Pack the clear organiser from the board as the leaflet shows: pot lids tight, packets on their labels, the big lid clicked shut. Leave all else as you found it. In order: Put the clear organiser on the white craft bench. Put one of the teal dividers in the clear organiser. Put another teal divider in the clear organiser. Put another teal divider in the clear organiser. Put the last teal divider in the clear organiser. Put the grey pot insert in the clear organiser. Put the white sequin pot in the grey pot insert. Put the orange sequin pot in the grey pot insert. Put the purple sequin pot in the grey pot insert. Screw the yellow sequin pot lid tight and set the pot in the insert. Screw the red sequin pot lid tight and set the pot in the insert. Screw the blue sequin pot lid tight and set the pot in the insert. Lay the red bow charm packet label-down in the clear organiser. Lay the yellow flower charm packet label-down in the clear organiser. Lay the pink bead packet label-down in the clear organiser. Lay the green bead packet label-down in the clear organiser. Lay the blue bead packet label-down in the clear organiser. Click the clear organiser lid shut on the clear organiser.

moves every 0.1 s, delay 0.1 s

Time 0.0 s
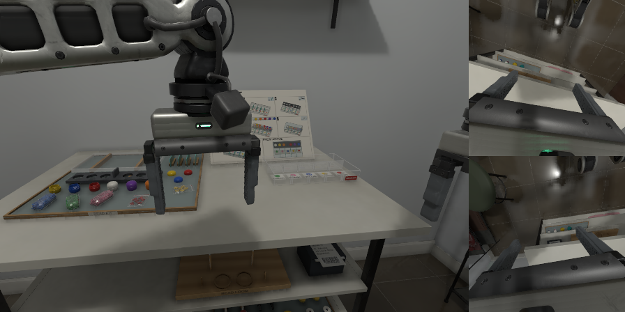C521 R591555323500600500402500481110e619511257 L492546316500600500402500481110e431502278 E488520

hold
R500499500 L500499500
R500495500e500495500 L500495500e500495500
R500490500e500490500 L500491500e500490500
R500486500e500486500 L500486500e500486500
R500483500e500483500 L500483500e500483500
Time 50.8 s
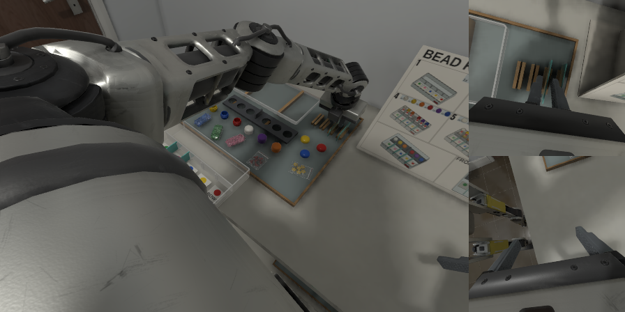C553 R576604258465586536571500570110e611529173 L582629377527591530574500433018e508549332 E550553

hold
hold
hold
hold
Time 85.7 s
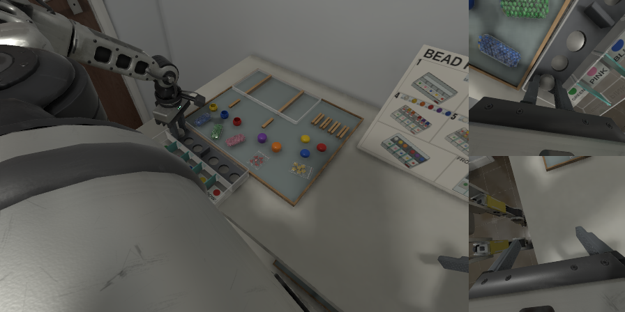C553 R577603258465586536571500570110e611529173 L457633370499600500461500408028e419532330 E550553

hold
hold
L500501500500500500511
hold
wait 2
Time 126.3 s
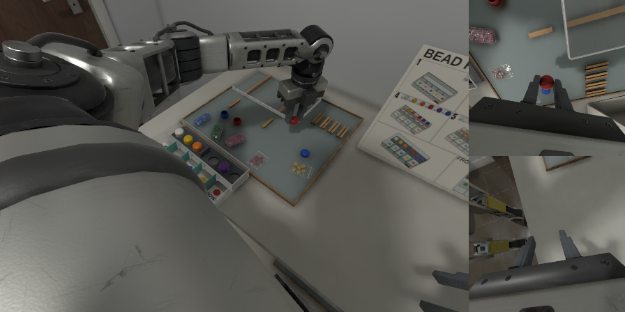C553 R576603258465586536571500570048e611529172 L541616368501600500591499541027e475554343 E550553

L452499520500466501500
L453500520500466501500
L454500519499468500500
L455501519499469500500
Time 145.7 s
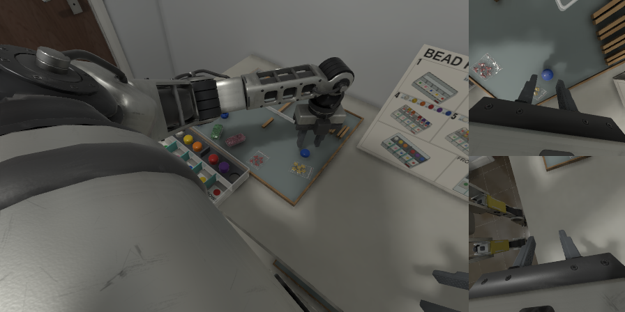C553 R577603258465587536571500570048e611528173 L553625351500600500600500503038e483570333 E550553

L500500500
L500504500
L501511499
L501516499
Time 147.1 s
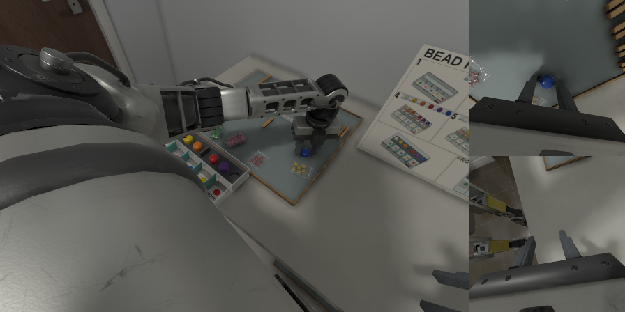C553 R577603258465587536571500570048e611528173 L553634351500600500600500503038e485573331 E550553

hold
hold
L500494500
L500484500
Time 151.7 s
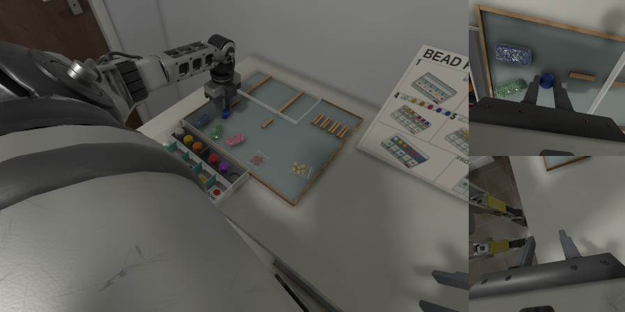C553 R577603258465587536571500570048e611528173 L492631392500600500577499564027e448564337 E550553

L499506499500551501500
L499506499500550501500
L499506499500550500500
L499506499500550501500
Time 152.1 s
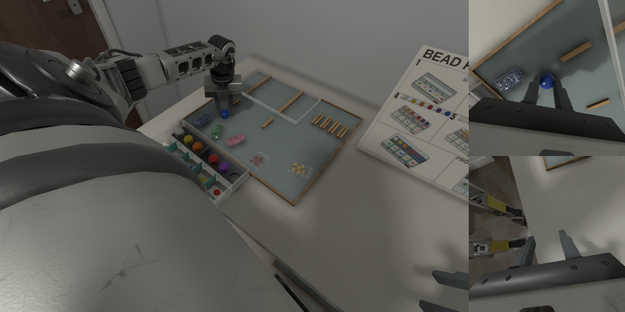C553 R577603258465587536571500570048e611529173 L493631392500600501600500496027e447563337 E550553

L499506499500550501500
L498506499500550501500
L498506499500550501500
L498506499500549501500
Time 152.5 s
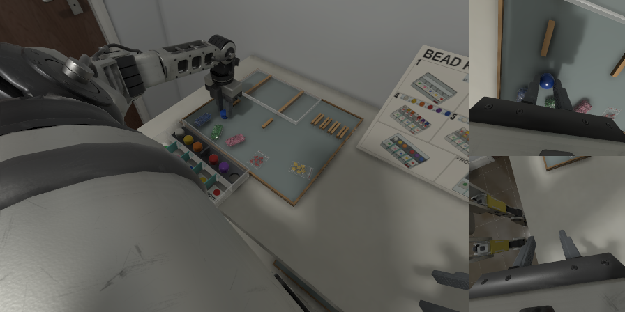C553 R576603258465587536571500570048e611529173 L493631392501600501571500430027e447561338 E550553

L498506499500544501500
L498506500500535501500
L498506500500520501500
hold
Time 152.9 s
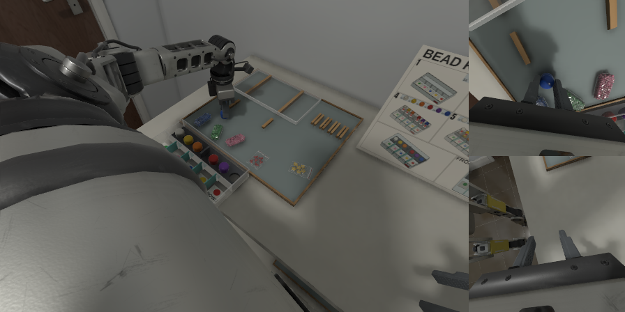C553 R576603258465587536571500570048e611529173 L493631392501600501516500401027e447560339 E550553

L498506500500502500500
hold
hold
L498497499
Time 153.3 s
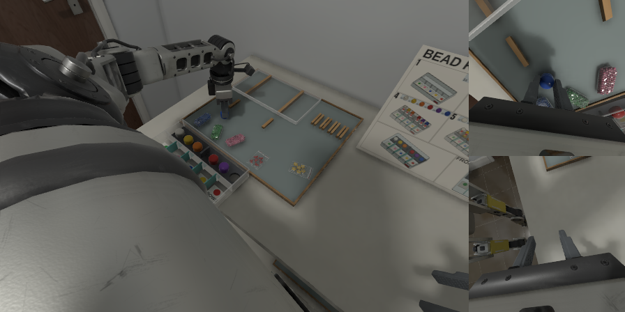C553 R576603258465587536571500570048e611529173 L493631392501600501510501400027e446559339 E550553

L498487499
R500500500 L500478499
L503473496499497500500
L509472486496488498500
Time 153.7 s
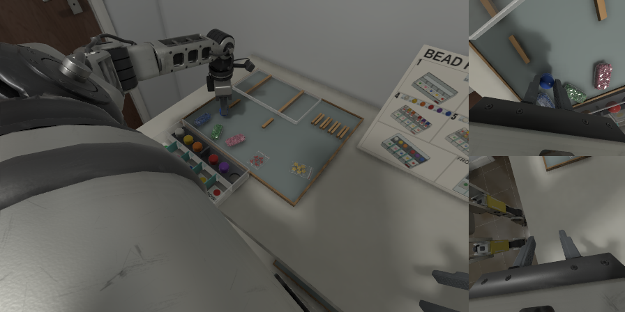C553 R577603258465587536571500570048e611528173 L492626391501600501509501400027e444557339 E550553

L517474474493479495500
L523482463491471494500
L526490457489466494500
L528497453486464495500e494507495
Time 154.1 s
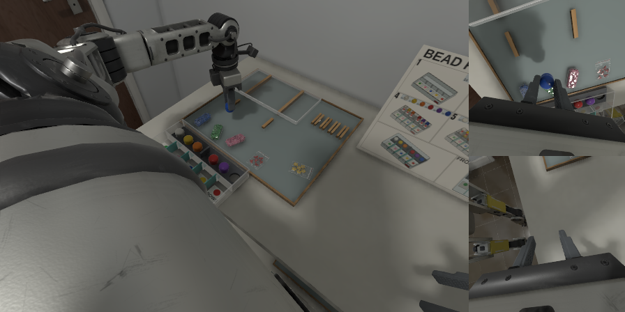C553 R577603258465587536571500570048e611529173 L499616381507600494537491408027e440554338 E550553

L529499453484463496500
L530500453483463497500
R499500502 L530500453483464499500
R493501511502500501500 L529500453481465500500
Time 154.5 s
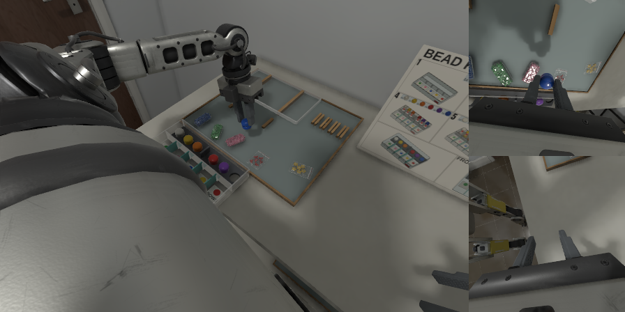C553 R577603258465587536571500570048e611528173 L511615361520596480578472444027e438556336 E550553

R486502523503500503500e504502523 L529499453480465501500
R479502536504500505500e504505535 L529499453479465502500
R475503544505500506500e502509543 L529499454478466503500
R472503547506500506500 L529499454476468505500
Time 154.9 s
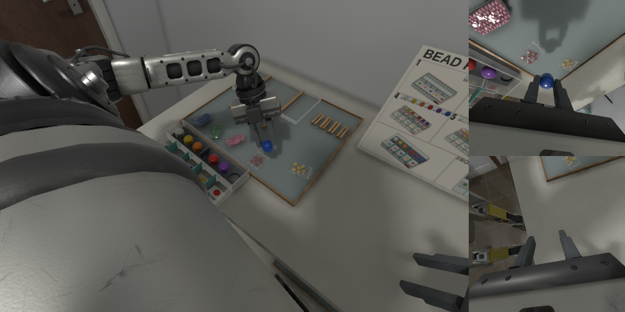C553 R571604267461584539571500570048e612530182 L524615340533589467594465500027e438561334 E550553

R472502548507500506500 L528499454475469506500
R472503548507500506500 L528499454475470507500
R472505547507501505500 L527499456476472507500
R473510543505501504500 L521499466480478506500
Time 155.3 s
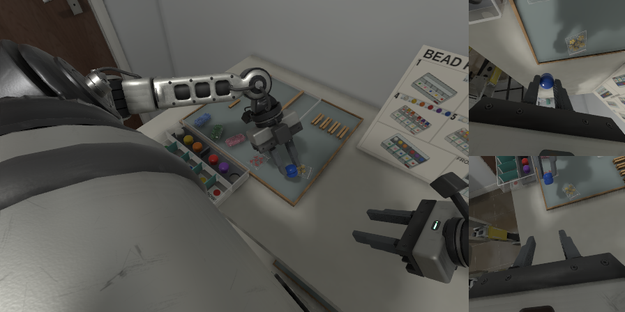C553 R561605285455577545571500571048e611537201 L534614323542580457586480547027e441569331 E550553

R474516537504500503500 L514499476485485505500
R478520528e485517531 L507499488492493503500
R483521520501500501500e487514523
R487519514 L500500500
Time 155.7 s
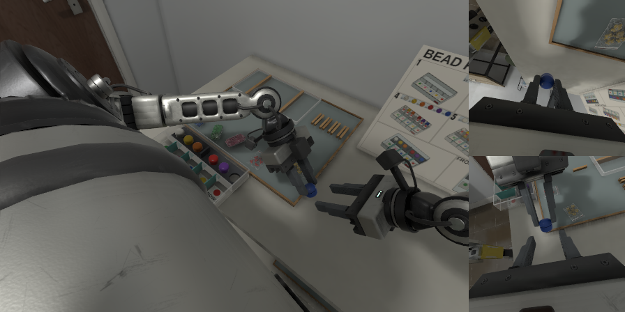C553 R548611304450571550571500570048e605545216 L543614309549571450569503572027e444574328 E550553

R490516511 L500500500500500500500
R494510506
hold
hold
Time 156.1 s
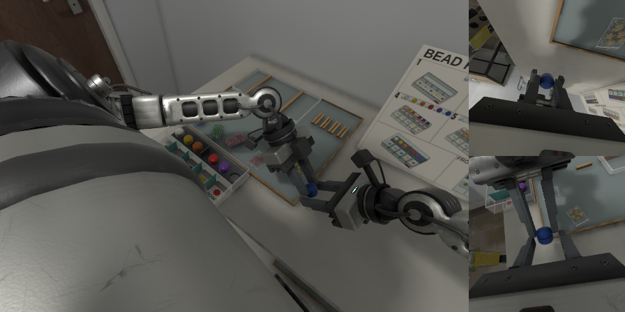C553 R543618309450571550571500570048e601549222 L543613309549571450569503572027e444574328 E550553

hold
R500500500500500500460
R500500500500500500460
R500500500500500500460
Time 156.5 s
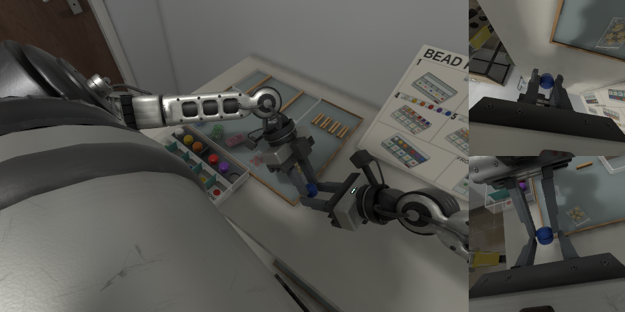C553 R543618309450571550571500570029e601549222 L543613309549571450569503572027e444574328 E550553

R501500501500500500490
R500500501500500500490
R500500500500500500490
L500500500504506496500
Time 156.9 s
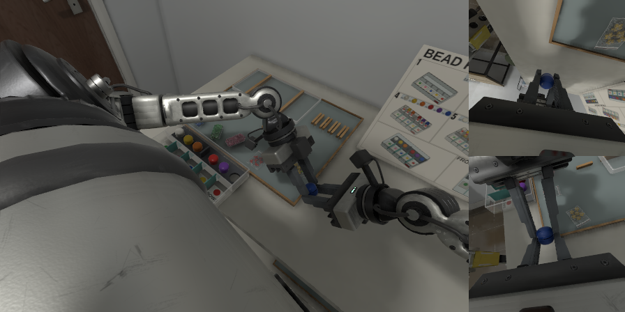C553 R543618309450571550571500570028e600549222 L543613309550571450569503572027e444574328 E550553

L500500500511515489500
L500500500518525482500
L500500500523533477500
L500500500526537474500
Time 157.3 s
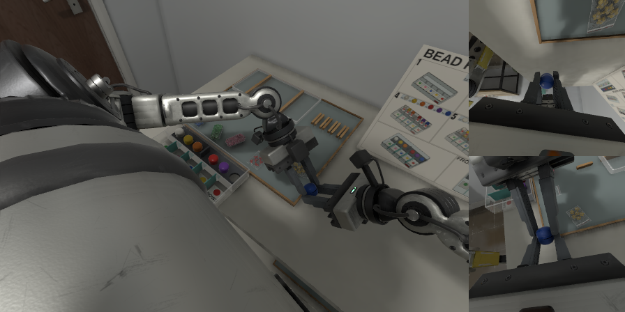C553 R543618309450571550571500570028e600549222 L543613309550571450584476549027e444574328 E550553

L500500500527538473500
L499500500527538473500
L499500500527538473500
L500500500527538473500
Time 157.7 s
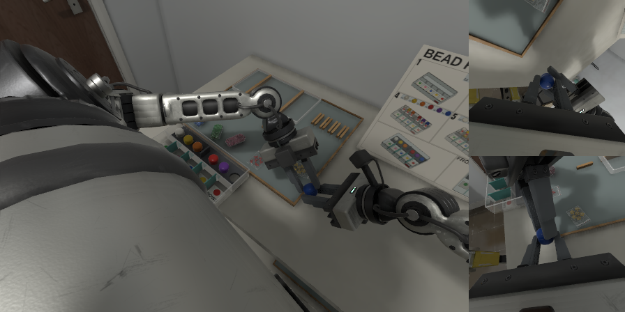C553 R543618309450571550571500571028e600549222 L543613309550571450575436483027e444574328 E550553

L500500500527538473500
L500500500527538473500
L499500500527538473500
L499500500527538473500
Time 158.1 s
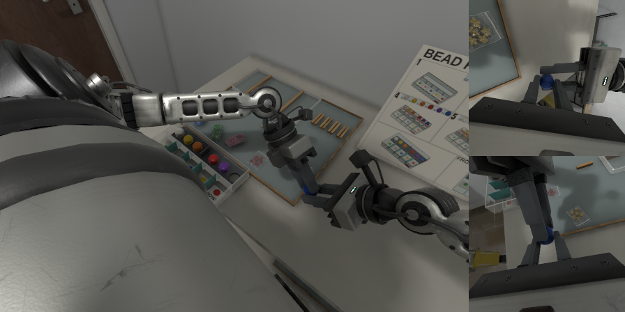C553 R543618309450571550571500570028e600549222 L543613309550571450520434427027e444573329 E550553

R501500500 L499501500528538473500
L499501500528538473500
L499500500527538473500
L499500500527538474500
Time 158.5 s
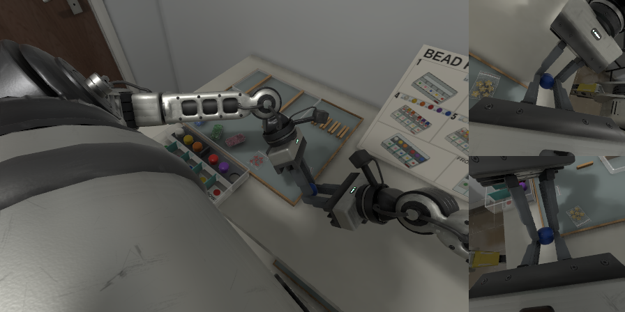C553 R543618309450571550571500571028e600549223 L543613309550571450453474416027e444573329 E550553

L499500501527538474500
L499500501528539473500
R501500499500500500500 L499500500528539473500
L499500500528539473500
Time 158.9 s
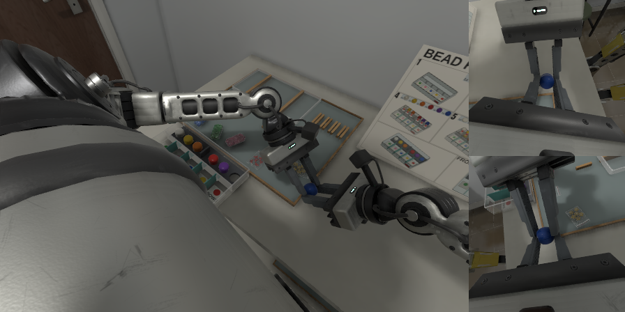C553 R543618309450571551571500570028e600549223 L543613309550571450417522448027e444573329 E550553

R500500500 L499500500528539473500
L499500500528540472500
L499500500528539472500
R500500500500500500490 L500500500525535475500
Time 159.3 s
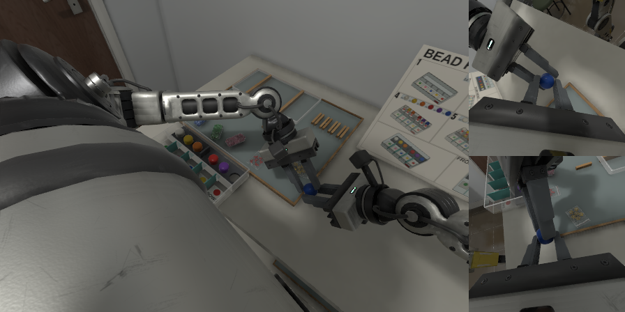C553 R543618309451571551571499570027e600549223 L543614309550571450429566523027e444572329 E550553

R500500499500500500490 L500500500523532478500
R500499499499499501490 L500500500516523485500
L499500500507511493500
hold
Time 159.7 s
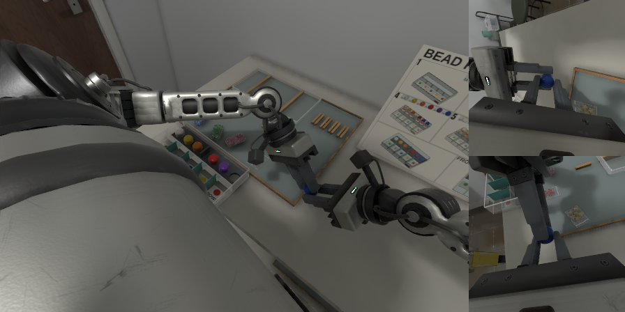C553 R544618309451571551571499570027e601549222 L543614309550571450463570562027e444572330 E550553

hold
L500500500501500500500
hold
hold
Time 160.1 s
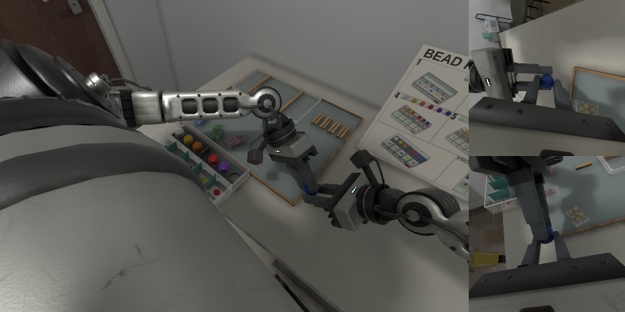C553 R544618309450571551571500570027e601549222 L543614309550571450465569563027e444572330 E550553

R499500500500500500521
hold
hold
hold
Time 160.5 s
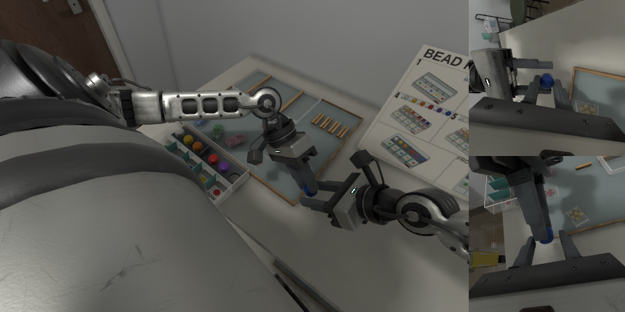C553 R543618309451571551571500570048e601549222 L543614309550571450466569564027e444572330 E550553

R501499499
R506492494
R511485488 L498499501500499501500
R516481481499500499500 L491497505499495505500e494496500
R520481474498500498500 L483496510498490511500
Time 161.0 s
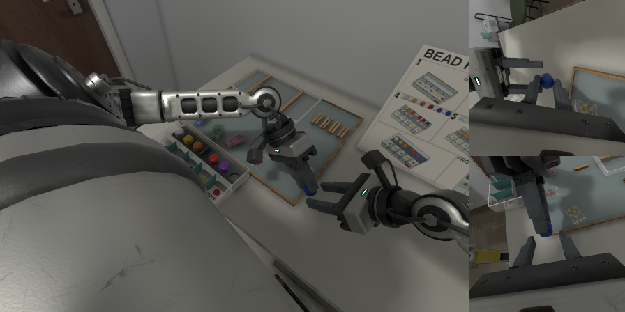C553 R547614305451571551571500570048e603546219 L542613310549572451464569563027e444572330 E550553

R524486466497500497500 L474499514498483519500
R526491459495500496500 L468504515498475526500
R527493456494500495500 L465507515499470528500
R527494456494499495500 L465507516500469527500
